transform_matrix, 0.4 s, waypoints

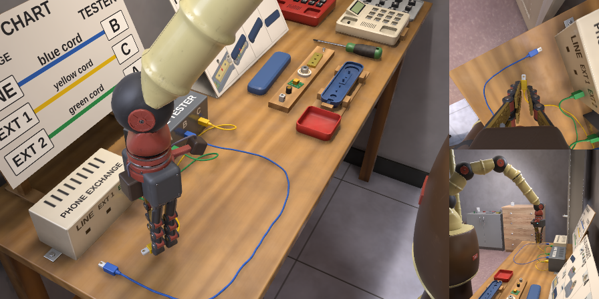R 585 338 57, 0 0 -100, 90 -44 0, 13. Camera 254 766 716, 33 -68 -66, -90 -45 1
matrix: 0.440 0.898 -0.003 0.585 0.898 -0.440 0.001 0.338 -0.001 -0.003 -1.000 0.057; gripper: 0.013

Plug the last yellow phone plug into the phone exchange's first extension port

matrix: 0.944 0.329 0.002 0.612 0.329 -0.944 0.004 0.332 0.003 -0.003 -1.000 0.058; gripper: 0.000
